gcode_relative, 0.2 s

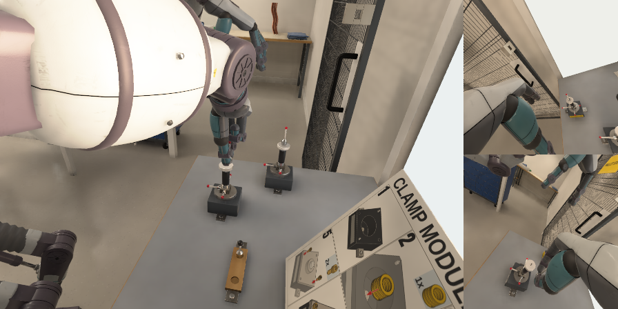R 708 -201 190, 0 0 -100, 56 83 0, 0, tips 22 44 153, 24 73 154, 9 56 79. L 774 14 335, 0 0 -100, -100 0 0, 119, tips 21 14 152, 30 -130 154, 6 -130 154. Base. Camera 582 -694 496, 22 83 -52, 97 -24 3

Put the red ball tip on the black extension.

T1 G91 G1 X4.0 Y20.7 Z-5.4 A-0.2 B0.0 C5.9 S0.3
